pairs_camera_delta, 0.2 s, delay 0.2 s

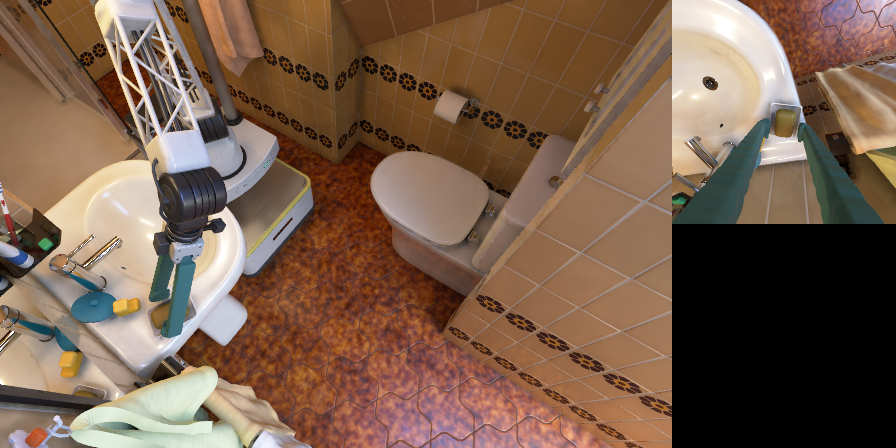R -420 212 948, -40 65 65, 50 75 -43, 74. Camera 952, -3 -48 -88

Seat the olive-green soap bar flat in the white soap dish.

position x=+1 y=-5 z=-7 grip=-1
